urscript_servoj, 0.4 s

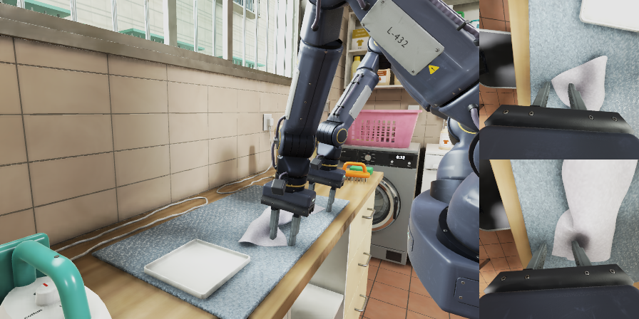R joints 8 43 15 118 -67 33 -27, 419 -165 16, 11 0 -99, 99 -1 11, 50. L joints -14 46 -1 114 -49 27 -32, 426 105 15, 10 0 -99, 99 0 10, 36. Torso joints 525. Base. Camera 187 697 305, 51 -84 -17, -86 -52 1
servoj([0.1467, 0.7480, 0.2668, 2.0563, -1.1746, 0.5831, -0.4652]) # right
rq_move(140) # right
servoj([-0.2359, 0.8115, -0.0097, 1.9836, -0.8605, 0.4721, -0.5586]) # left
rq_move(171) # left
set_torso([0.525])
set_base([0.000, 0.000, 0.0000])

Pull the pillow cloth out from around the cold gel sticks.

servoj([0.1402, 0.7416, 0.2554, 2.0813, -1.1929, 0.5685, -0.4398]) # right
rq_move(233) # right
servoj([-0.2519, 0.8091, -0.0264, 2.0066, -0.8744, 0.4496, -0.5339]) # left
rq_move(231) # left
set_base([0.000, 0.000, 0.0001])
